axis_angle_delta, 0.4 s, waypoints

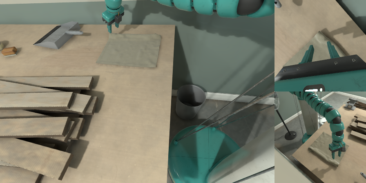R 763 161 904, 41 1 -91, 22 -97 9, 46. Camera 15 465 1318, 55 -29 -79, -56 -82 -9

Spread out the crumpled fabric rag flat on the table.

position: 0.5 -1.1 0.8; rotation: 0.58 0.05 -0.81 9.2
